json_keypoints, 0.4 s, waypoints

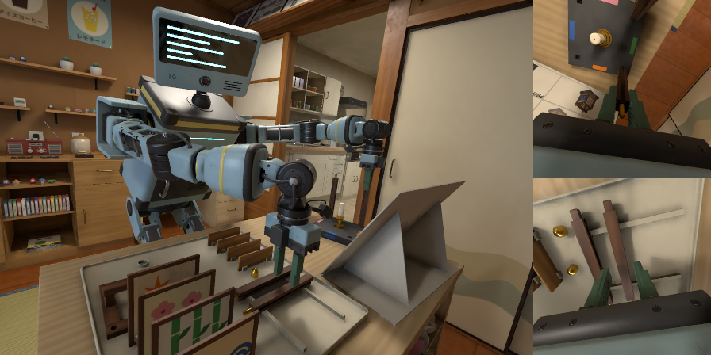R 699 -143 65, 0 0 -100, 99 -10 0, 36. L 660 379 185, 1 1 -100, -9 100 1, 17. Base. Camera 957 -531 360, -64 74 -19, 74 67 9
{"right": {"points": [698.6, -142.8, 185.2, 670.9, -140.2, 65.2, 726.8, -145.9, 65.3]}, "left": {"points": [658.5, 378.2, 304.6, 658.1, 397.6, 184.7, 661.7, 360.3, 184.6]}, "base": [0.0, 0.0, 0.000]}

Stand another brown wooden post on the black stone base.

{"right": {"points": [698.3, -143.7, 185.4, 670.6, -141.0, 65.3, 726.4, -146.7, 65.5]}, "left": {"points": [659.8, 379.0, 294.6, 658.9, 389.2, 174.6, 660.9, 368.8, 174.7]}, "base": [0.0, 0.3, 0.000]}
